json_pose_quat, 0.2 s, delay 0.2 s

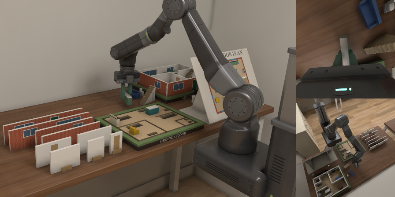R 642 86 849, 0 0 -100, -29 -96 0, 21. Base. Camera -667 1121 1460, 70 -63 -35, -65 -76 6
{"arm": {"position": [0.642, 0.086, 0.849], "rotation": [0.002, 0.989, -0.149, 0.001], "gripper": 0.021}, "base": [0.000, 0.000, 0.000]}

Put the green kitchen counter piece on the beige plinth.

{"arm": {"position": [0.588, 0.082, 0.870], "rotation": [0.002, 0.979, 0.204, 0.002], "gripper": 0.011}}
